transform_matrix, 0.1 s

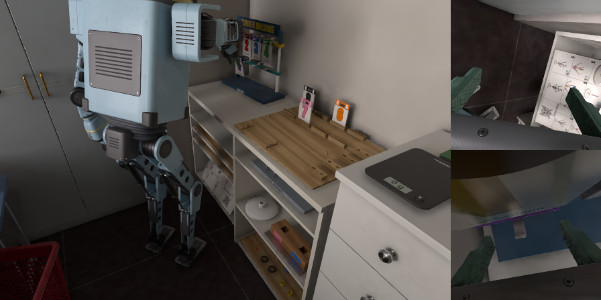R 675 -68 905, 36 -22 -91, -51 -86 0, 85. L 132 298 441, 55 -22 -80, 66 -48 58, 110. Base. Camera -882 -819 1435, 74 39 -55, 45 -89 -3
right matrix: 0.781 -0.509 0.363 0.675 -0.459 -0.861 -0.219 -0.068 0.424 0.005 -0.906 0.905; gripper: 0.085
left matrix: 0.514 0.657 0.552 0.132 0.850 -0.477 -0.224 0.298 0.116 0.584 -0.804 0.441; gripper: 0.110
base: 0.000 0.000 0.000

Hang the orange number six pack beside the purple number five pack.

right matrix: 0.781 -0.509 0.362 0.667 -0.459 -0.861 -0.220 -0.066 0.423 0.006 -0.906 0.921
